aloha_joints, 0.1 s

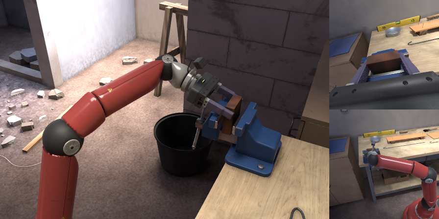R joints 8 9 -15 72 -65 72 74, 467 -361 1020, 0 -95 -31, -100 0 0, 71. Torso joints 195. Camera -283 -543 1518, 73 39 -56, 47 -88 1
[0.137, 0.163, -0.262, 1.257, -1.142, 1.260, 1.293, 0.65, 0.195]

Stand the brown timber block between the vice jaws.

[0.136, 0.161, -0.263, 1.271, -1.147, 1.256, 1.304, 0.56, 0.195]
